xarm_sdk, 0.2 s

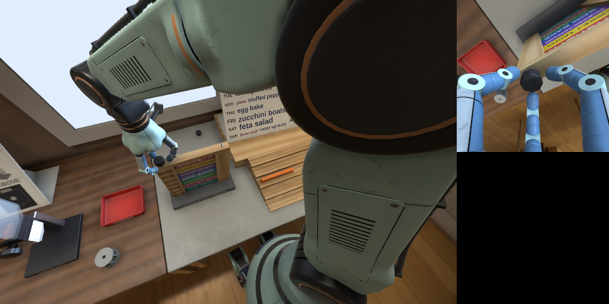R 363 243 275, 1 0 -100, -92 -39 -1, 39, tips 0 -28 147, 23 14 146, -24 13 147. Base. Camera 39 179 692, 52 -25 -82, -43 -90 0
arm.set_servo_cartesian([362.6, 242.8, 275.2, -179.6, 0.0, -66.8])
arm.set_gripper_position(232)
arm.move_thumb(0.0, -27.6, 146.6)
arm.move_index(23.5, 14.0, 146.3)
arm.move_middle(-23.6, 13.5, 146.8)
base.move(0.0, 0.0, 0.0)

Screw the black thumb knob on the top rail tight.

arm.set_servo_cartesian([363.1, 242.4, 275.2, -179.6, 0.1, -66.0])
arm.set_gripper_position(237)
arm.move_thumb(0.0, -28.0, 146.2)
arm.move_index(23.6, 14.1, 146.2)
arm.move_middle(-23.9, 13.6, 146.8)
